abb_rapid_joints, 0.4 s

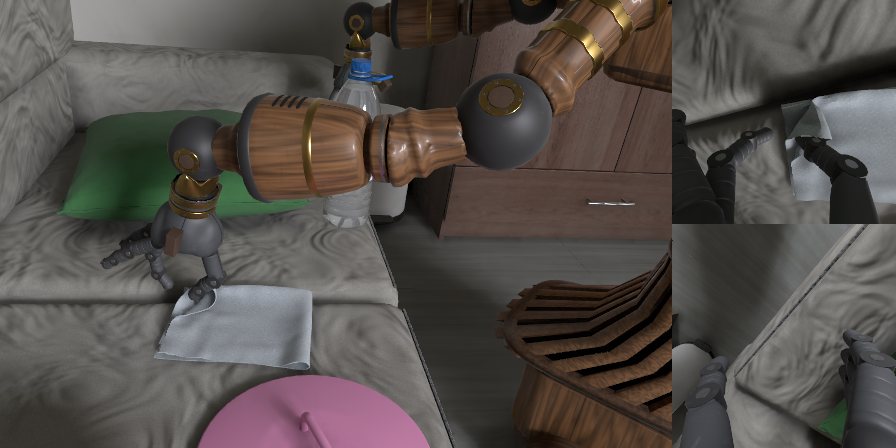R joints 55 -22 23 -12 -81 -70, 672 17 100, 0 0 -100, 0 100 0, 126, tips 0 -75 145, 23 74 147, 0 74 147, -23 74 147. L joints 10 47 60 54 -67 0, 503 635 37, 25 -3 -97, -89 -41 -21, 25, tips 0 22 145, 23 -102 129, 0 -20 147, -23 -102 129. Torso joints 489. Camera -64 1067 514, 52 -72 -46, -78 -61 9
T_ROB_R: MoveAbsJ [55.4,-21.7,23.3,-12.3,-80.8,-69.8], vmax, fine, tool0;
T_ROB_R: g_MoveTo 126.1;
T_ROB_R: Set_thumb [0.0,-75.3,145.1];
T_ROB_R: Set_index [23.0,73.6,146.7];
T_ROB_R: Set_middle [0.0,73.6,146.7];
T_ROB_R: Set_ring [-23.0,73.6,146.7];
T_ROB_L: MoveAbsJ [10.5,46.8,59.9,54.3,-67.2,-0.1], vmax, fine, tool0;
T_ROB_L: g_MoveTo 24.6;
T_ROB_L: Set_thumb [0.0,22.0,145.1];
T_ROB_L: Set_index [23.0,-102.3,128.9];
T_ROB_L: Set_middle [0.0,-20.4,146.7];
T_ROB_L: Set_ring [-23.0,-102.3,129.0];
Set_torso [488.7];

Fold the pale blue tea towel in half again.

T_ROB_R: MoveAbsJ [55.3,-21.8,23.4,-12.3,-80.9,-69.8], vmax, fine, tool0;
T_ROB_L: MoveAbsJ [12.0,45.3,59.7,50.5,-63.1,-2.6], vmax, fine, tool0;
T_ROB_L: Set_thumb [0.0,22.0,145.0];
T_ROB_L: Set_index [23.0,-102.1,129.2];
T_ROB_L: Set_middle [0.0,-20.3,146.8];
T_ROB_L: Set_ring [-23.0,-102.2,129.4];
